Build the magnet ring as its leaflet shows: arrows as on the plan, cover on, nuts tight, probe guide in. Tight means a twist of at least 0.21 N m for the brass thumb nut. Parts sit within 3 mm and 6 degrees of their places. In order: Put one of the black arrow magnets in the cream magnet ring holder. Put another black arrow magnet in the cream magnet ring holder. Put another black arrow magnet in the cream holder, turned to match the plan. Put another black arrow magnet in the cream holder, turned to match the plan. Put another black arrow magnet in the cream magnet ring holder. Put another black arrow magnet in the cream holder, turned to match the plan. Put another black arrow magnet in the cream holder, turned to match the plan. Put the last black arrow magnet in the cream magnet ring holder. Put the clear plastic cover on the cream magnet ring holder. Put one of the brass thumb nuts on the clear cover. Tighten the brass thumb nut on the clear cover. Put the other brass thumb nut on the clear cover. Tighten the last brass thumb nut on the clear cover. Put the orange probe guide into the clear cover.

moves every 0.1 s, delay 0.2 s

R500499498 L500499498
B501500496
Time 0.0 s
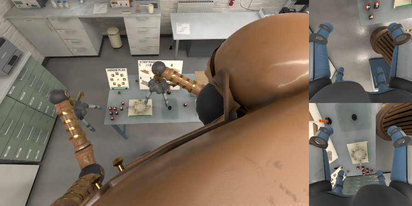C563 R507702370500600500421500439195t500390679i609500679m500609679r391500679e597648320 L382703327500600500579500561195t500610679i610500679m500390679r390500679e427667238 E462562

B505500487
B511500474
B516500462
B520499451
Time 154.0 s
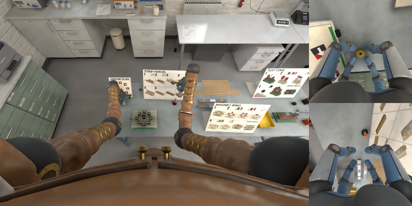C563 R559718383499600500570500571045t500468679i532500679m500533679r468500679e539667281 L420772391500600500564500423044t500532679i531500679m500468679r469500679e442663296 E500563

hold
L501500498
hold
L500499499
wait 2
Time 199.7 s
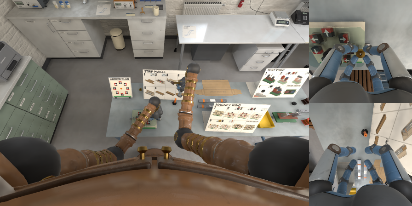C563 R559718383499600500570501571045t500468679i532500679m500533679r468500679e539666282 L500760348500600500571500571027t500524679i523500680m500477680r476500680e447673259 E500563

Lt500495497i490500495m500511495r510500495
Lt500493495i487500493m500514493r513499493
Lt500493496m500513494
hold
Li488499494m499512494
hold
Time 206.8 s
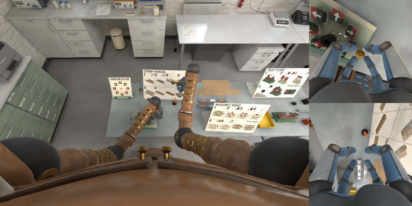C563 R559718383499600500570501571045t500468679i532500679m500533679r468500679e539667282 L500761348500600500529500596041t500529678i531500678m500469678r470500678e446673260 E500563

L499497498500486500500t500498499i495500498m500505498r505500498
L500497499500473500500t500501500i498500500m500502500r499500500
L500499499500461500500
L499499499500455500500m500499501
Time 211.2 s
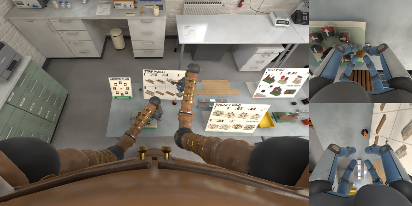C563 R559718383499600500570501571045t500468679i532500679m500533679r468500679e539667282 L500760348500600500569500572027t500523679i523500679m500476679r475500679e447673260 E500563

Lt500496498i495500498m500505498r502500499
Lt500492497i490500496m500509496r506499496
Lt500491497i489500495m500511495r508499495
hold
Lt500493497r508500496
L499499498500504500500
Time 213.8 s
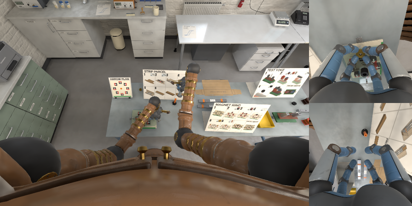C563 R559718383499600500570501571045t500468679i532500679m500533679r468500679e539666282 L500760348500600500553500415024t500521679i522500679m500478679r478500678e446673260 E500563

L499500499500528500500
L499500499501528500500
L499500499501528500500
L499500499500528500500
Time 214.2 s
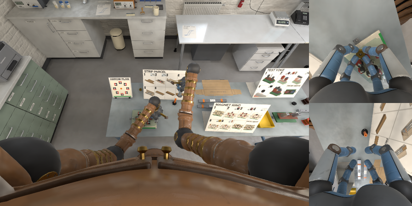C563 R559718383499600500570501571045t500468679i532500679m500533679r468500679e539666282 L500760348500600500512500401024t500521679i521499679m499478679r478500678e446673260 E500563

L499500499500528501500
L499500499500528501500
L499500499500528500500
L499500499500528500500
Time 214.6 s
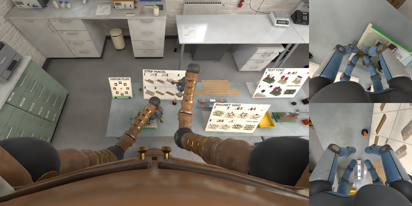C563 R559718383499600500570501571045t500468679i532500679m500533679r468500679e539666282 L500760348500600500464500407024t500521679i521499679m499478679r478500678e446673260 E500563

L500500499500528500500
L500500500500528500500
L499500500500528500500t499490495i488502494m503514493r509498496
L499499500500528500500
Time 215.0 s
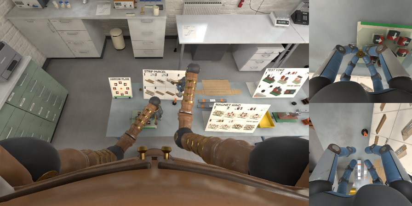C563 R559718383499600500570501571045t500468679i532500679m500533679r468500679e539666282 L500760348500600500432500427024t500521679i521498679m498478679r477501678e446673260 E500563

L499500500501529500500t499490495i488504494m505514493r509496496
L500500500501529500500t499490495i488506494m506514493r510494496
L499499499500528500500t499491495i489508494m507512494r508494496
L500499499500528500500t499491495i489507494m506512494
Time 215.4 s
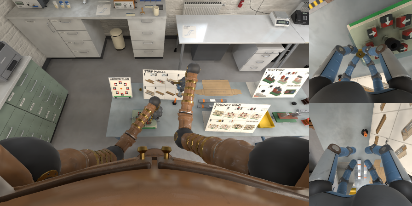C563 R559718383499600500570501571045t500468679i532500679m500533679r468500679e539666282 L500760348500600500407500463023t500521679i521496679m496478679r478503678e446673260 E500563

L500500499500529500500t499491495i488506494m507513494r508495496
L500500499500529500500t499491495i489506494
L500500499500529500500t499491496i489507495m508513494
L500499499500490500500t499491496r509494496
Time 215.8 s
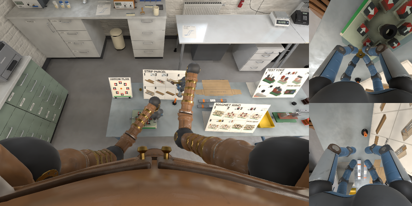C563 R559718383499600500570501571045t500468679i532500679m500533679r468500679e539666282 L500760348500600500400500506022t500521678i520497678m496479679r478502678e446673260 E500563

Lt499491496i489508495m510513494r509493496
Lt499491495m508513493
Lt499491495i488505494
Lt499490495r508496496
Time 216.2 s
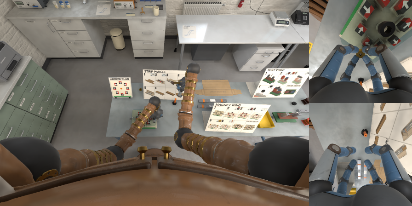C563 R559718383499600500570501571045t500468679i532500679m500533679r468500679e539666282 L500760348500600500400500508023t500521679i521500679m499479679r478500678e446673260 E500563

Lt499486493i482504490m506519490r514496493
Lt499481489i475504484m506526484r521497488
L499500498500502500500t499481489i474504484
L500500498500504500500t498481488m506527483r521497487
L500499499500505500500t498481489
L499499499500506500500t498481489
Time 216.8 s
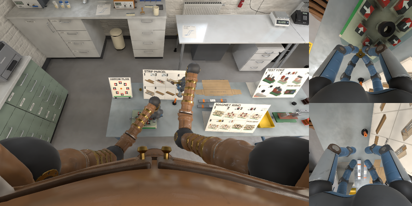C563 R559718383499600500570501571045t500468679i532500679m500533679r468500679e539667282 L500760348500600500400500509021t500520678i520500678m499479679r479500678e446673260 E500563

L499499499500506500500t498481489m507526484r521496488
L500499498500506500500t498481489
L500499498501505500500t498481489
L500499499500500500500t498481489i475506485m509526484
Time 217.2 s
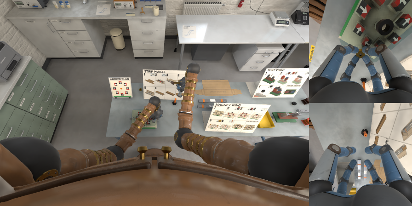C563 R559718383499600500570501571045t500468679i532500679m500533679r468500679e539667282 L500760348500600499402500518021t500520678i520499678m498479679r479501678e446673260 E500563

Lt498481489r521495488
Lt498481489
Lt498481489r521494488
Lt498481489i475507485
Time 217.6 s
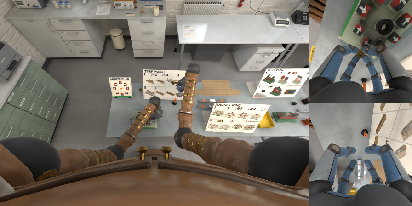C563 R559718383499600500570501571045t500468679i532500679m500533679r468500679e539667282 L500760348500600499401500517023t500521679i521499679m497479679r478501678e446673260 E500563

Lt498484491i479504488m507523486r518496490
Lt499493496i491503495m504510495r508498496
Lt500501500i501500500m500499500r499500500
Lt500501500
Lt500501500i501500500m501498500r499499500
L499500499500500500500t500502500i502500500m501498500r498499500
Lt500504500i505501500m501496500r496499500
Lt500510500i510501500m501491500r489499500
Li509501500m502492500r492499500
Lt500507500i506501500
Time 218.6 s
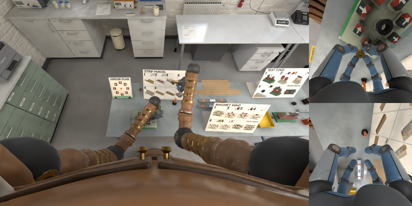C563 R559718383499600500570501571045t500468679i532500679m500533679r468500679e539666282 L500760348500600499401500517031t500525679i525499679m498475679r474501678e446673260 E500563

Lt500502500
hold
hold
L500499499
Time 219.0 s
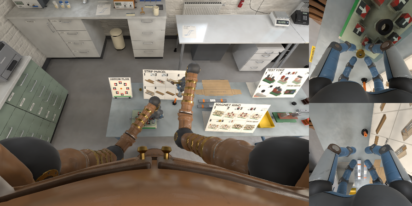C563 R559718383499600500570501571045t500468679i532500679m500533679r468500679e539667282 L500760348500600499401500517046t500533679i532500679m500468679r467500678e446673260 E500563

hold
L500498499
L500497499
L499495499
L499494499
L500494499500499500500
L500494499500498500500
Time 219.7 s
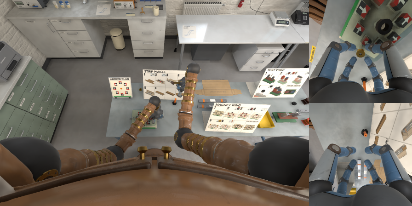C563 R559718383499600500570501571045t500468679i532500679m500533679r468500679e539667282 L500759348500600499401500517046t500533679i532500679m500468679r467500678e446673260 E500563

L500492499501496500500
L500491499501494500500
L500491499500493500500
L499490499500491500500
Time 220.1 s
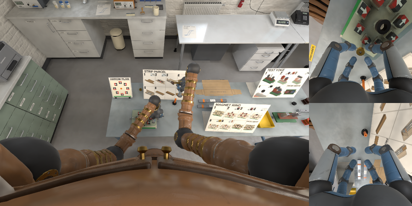C563 R559718383499600500570501571045t500468679i532500679m500533679r468500679e539667282 L500756348500600500401500512046t500533679i532500679m500468679r467500678e446673259 E500563

L499488499501489500500
L499488499501487500500
L498488499501485500500
L497486500501483500500
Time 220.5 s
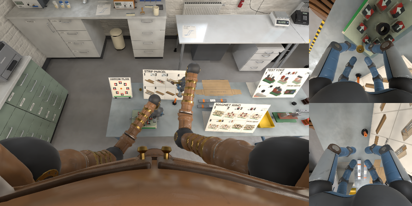C563 R559718383499600500570501571045t500468679i532500679m500533679r468500679e539666282 L500752348500600501400500500046t500533679i532500679m500468679r467500678e446674258 E500563

L495486501501482500500
L492487503501482500500
L489490504501482501500
L487493505501481501500
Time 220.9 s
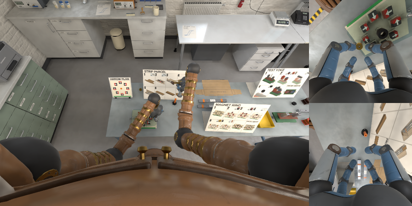C563 R559718383499600500570501571045t500468679i532500679m500533679r468500679e539666282 L498746348500600503404501471046t500533679i532500679m500468679r467500678e445674257 E500563

L486496505500481500500
L486497505501481500500
L486498506501482501500
L485500505501482501500
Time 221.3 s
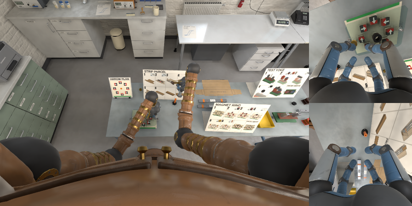C563 R559718383499600500570501571045t500468679i532500679m500533679r468500679e539666282 L492743351498600503417501444046t500533679i532500679m500468679r467500678e444674257 E500563

L485500505501481501500
L485500505501481501500
L486500506501481501500
L486500506501482501500
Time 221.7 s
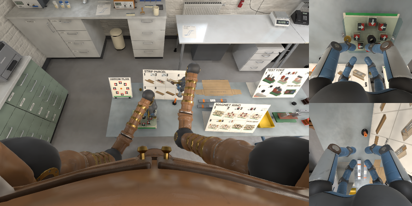C563 R559718383499600500570501571045t500468679i532500679m500533679r468500679e539666282 L486743354496600504437501422046t500533679i532500679m500468679r467500678e444674257 E500563

L486500505500482501500
L485500505500481501500
L485500505501481502500
L485500505500482502500
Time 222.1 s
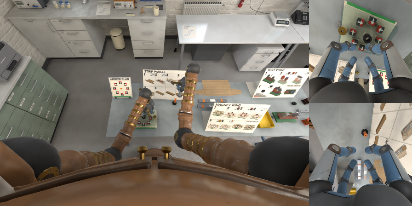C563 R559718383499600500570501571045t500468679i532500679m500533679r468500679e539667282 L480743357494600503462500408046t500533679i532500679m500468679r467500678e444674259 E500563

L485500505500482501500
L486500506500481501500
L486500506500481501500
L486500506500482501500
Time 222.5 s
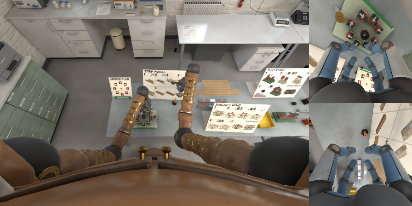C563 R559718383499600500570501571045t500468679i532500679m500533679r468500679e539667282 L474744359491600501487500401046t500533679i532500679m500468679r467500678e444673260 E500563

L486500505500482502500
L485500505500481502500
L485500506500481501500
L485500506500481501500
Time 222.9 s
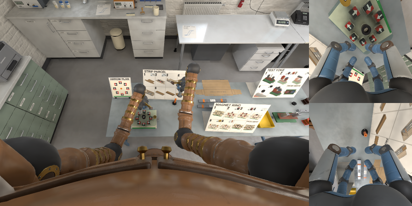C563 R559718383499600500570500571045t500468679i532500679m500533679r468500679e539667282 L468744362489599498516500401046t500533679i532500679m500468679r467500678e444673264 E500563

L486499506500482501500
L487500505500482501500
L488500504500481501500
L488499504499481501500
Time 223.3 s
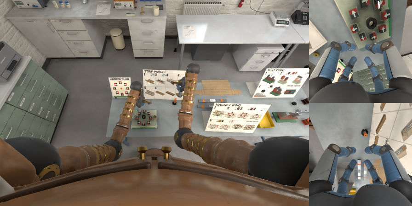C563 R559718383499600500570500571045t500468679i532500679m500533679r468500679e539667282 L461744365489599494544500410046t500533679i532500679m500468679r467500678e444672267 E500563

L489499504499482501500
L490500504499482501500
L491500504499482501500
L492499503500483501500
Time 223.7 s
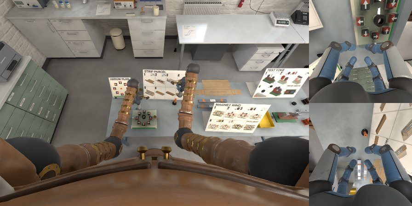C563 R559718383499600500570500571045t500468679i532500679m500533679r468500679e539667282 L456744367490599490568500427046t500533679i532500679m500468679r467500678e444671271 E500563

L493499502500485501500
L493500501499486501500
L494499501499488500500
L496499501500490500500
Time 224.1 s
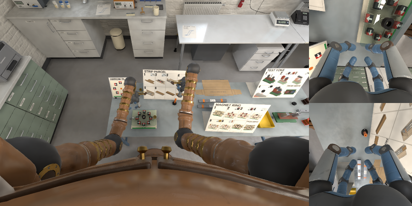C563 R559718383499600500570500571045t500468679i532500679m500533679r468500679e539667282 L452745369492599486586500450046t500533679i532500679m500468679r467500678e444670276 E500563

L497499501500492500500
L497499500500494500500
L498499500500496500500
L499500499500498500500
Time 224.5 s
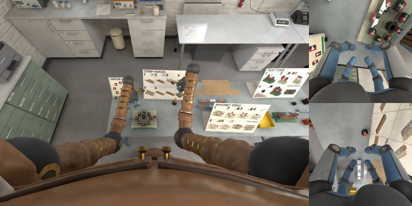C563 R559718383499600500570500571045t500468679i532500679m500533679r468500679e539667282 L450745370494599484593500462046t500533679i532500679m500468679r467500678e444670277 E500563

L499500499500499500500
hold
hold
hold
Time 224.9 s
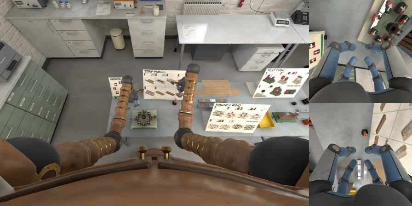C563 R559718383499600500570500571045t500468679i532500679m500533679r468500679e539667282 L449745370494598484594500466046t500533679i532500679m500468679r467500678e443670277 E500563

Lt500507503i512500504m500492503r488500504
Lt500530507i534500507m500469507r463500509
Lt500557505i582500497m500443505r419500497
Lt500561498i589500484m500436497r413500483
Lt500542493i566500478m500453492r436500478
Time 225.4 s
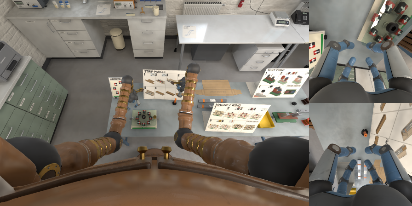C563 R559718383499600500570500571045t500468679i532500679m500533679r468500679e539667282 L449745370494598484594500466086t500554685i556500685m500448685r442500686e443670277 E500563

Lt500523493i531500482
Li513500490r484500489
L500499499i512500490r488500490
Lt500501500
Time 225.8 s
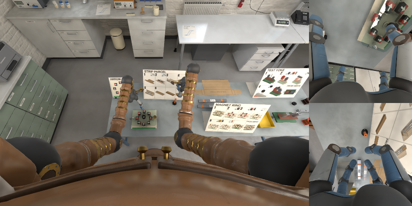C563 R559718383499600500570500571045t500468679i532500679m500533679r468500679e539667282 L449745370494598484594500466194t500607680i634500667m500394680r366500667e443670277 E500563

Lt500494500m500502500
L500499500t500488500m500508500
Lt500487500m500513500
L501500502t500490500m500512500
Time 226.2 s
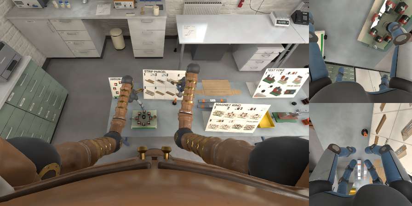C563 R559718383499600500570500571045t500468679i532500679m500533679r468500679e539667282 L449745370494598484594500466195t500607679i645500658m500392679r357500661e443670278 E500563

L501501504t500493500m500512500
L501501506t500495500m500512500
L501502508t500495500m500512500
L501503510t500494500m500512500
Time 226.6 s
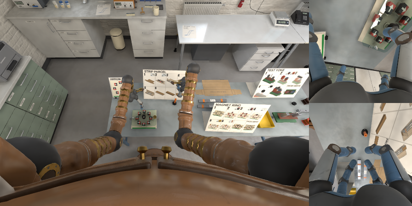C563 R559718383499600500570500571045t500468679i532500679m500533679r468500679e539667282 L449745372494598484594500466165t500594679i646500657m500409679r357500661e444669280 E500563

L501503511t500492500m500512500
L501503513t500492500m500512500
L501505513t500492500m500512500
L501506512t500492500m500512500
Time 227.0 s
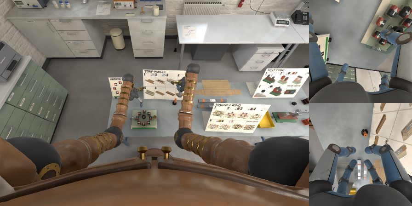C563 R559718383499600500570500571045t500468679i532500679m500533679r468500679e539667282 L450747377494598483594500466142t500585679i646500657m500424679r357500661e444667286 E500563

L501507512t500491500m500512500
L501507512501500501500t500491500m500512500
L501508511t500491500m500512500
L502508511t500489500m500512500
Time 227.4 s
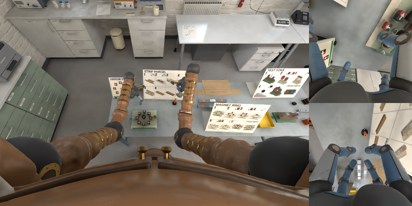C563 R559718383499600500570500571045t500468679i532500679m500533679r468500679e539667281 L450750383494598483594500466116t500574679i646500657m500438679r357500661e445664292 E500563

L501509510t500488500m500512500
L501509510t500488500m500512500
L501510509t500488500m500512500
L501510508t500488500m500512500
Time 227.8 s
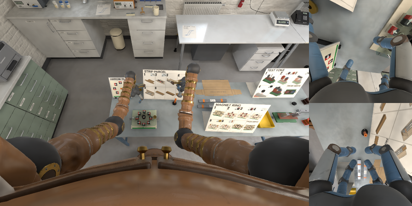C563 R559718383499600500570500571045t500468679i532500679m500533679r468500679e539667281 L451754388493598483594501466092t500562679i646500657m500451679r357500661e446661298 E500563

L501510506t500488500m500512500
L501509505t500488500m500513500
L500508504t500488500m500513500
L500506503t500488500m500508500
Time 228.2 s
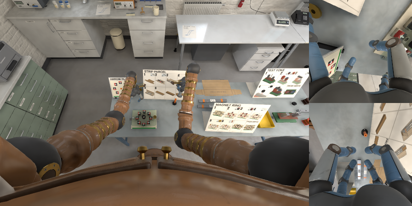C563 R559718383499600500570500571045t500468679i532500679m500533679r468500679e539667281 L451759392493598483594501466061t500546679i646500657m500465679r357500661e447658304 E500563

L500504501t500488500m500507499
L500502501t500488500
L500501500t500496500
L501500499t500497498i498500502m500507497r498500498
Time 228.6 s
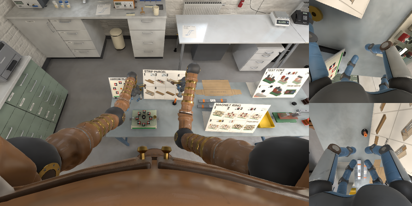C563 R559718383499600500570500571045t500468679i532500679m500533679r468500679e539667281 L451763394493598484594501466034t500531679i646500657m500477679r357500661e447655307 E500563

Lt500496500i501500500m500501500r497500497
L500499498t500497499i500500501m500501499
Lt500496498i496500503m500504498r498500498
Lt500497500i499500500m500498501r496500496
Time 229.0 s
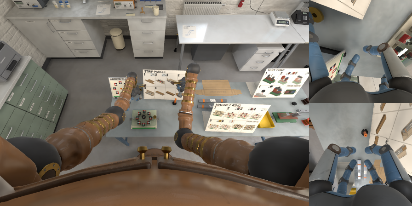C563 R559718383499600500570500571045t500468679i532500679m500533679r468500679e539667281 L452764394493598484594501466021t500523679i646500658m500483678r358500661e447655308 E500563

Lt500499500i501500499m500501500r496500496
Lt500497499i503500498m500504498r498500498
Lt500502501i506500495m500498501r495500495
Lt500499500i504500497m500501500r495500496
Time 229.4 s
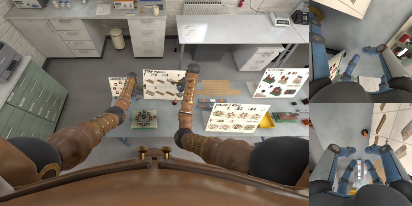C563 R559718383499600500570500571045t500468679i532500679m500533679r468500679e539667281 L452764394493598484594501466017t500520678i641500662m500483677r359500662e447655308 E500563

Lt500496499i499500501m500504498r498500498
Lt500500501i501500499m500497502r493500494
Lr495500496
hold
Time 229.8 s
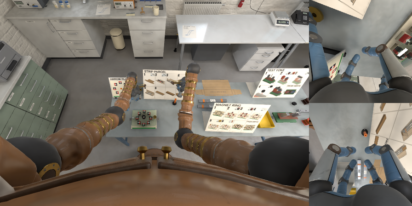C563 R559718383499600500570501571045t500468679i532500679m500533679r468500679e539667281 L452764394493598484594501466012t500517677i643500660m500486676r360500663e447655308 E500563

Li503500497
hold
hold
hold
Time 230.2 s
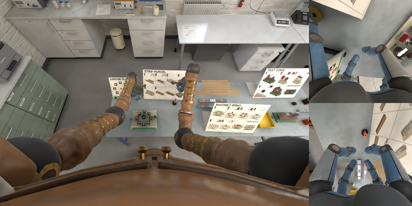C563 R559718383499600500570501571045t500468679i532500679m500533679r468500679e539667281 L452764394493598484594501466020t500520679i644500660m500481679r354500658e447655308 E500563

L500501498
L499503498
L499503498
L499503499
L500504499
L500503498
